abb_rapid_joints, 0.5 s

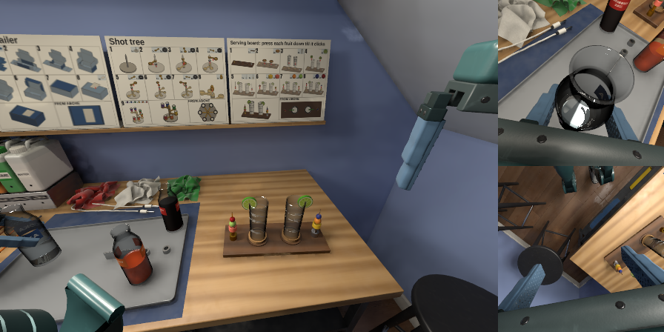R joints 120 29 -72 100 -55 115 -97, 337 -100 406, 0 0 -100, 0 100 0, 110. L joints 117 126 -100 65 118 -91 95, 171 691 127, 66 -34 -67, -46 -89 0, 59. Torso joints 435. Base. Head 26 29. Camera 111 41 511, 79 38 -48, 43 -90 0
T_ROB_R: MoveAbsJ [120.3,29.3,-71.8,99.8,-55.0,114.8,-97.1], vmax, fine, tool0;
T_ROB_R: g_MoveTo 110.0;
T_ROB_L: MoveAbsJ [117.2,126.3,-99.8,65.3,117.9,-91.3,94.7], vmax, fine, tool0;
T_ROB_L: g_MoveTo 58.8;
Set_torso [435.5];
Set_base [0.0,0.0,0.0];
Set_head [25.8,28.6];

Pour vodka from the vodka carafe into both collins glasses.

T_ROB_R: MoveAbsJ [120.3,29.4,-71.8,100.0,-55.0,114.8,-97.0], vmax, fine, tool0;
T_ROB_L: MoveAbsJ [112.3,124.8,-89.0,86.8,114.5,-91.0,105.0], vmax, fine, tool0;
T_ROB_L: g_MoveTo 46.1;
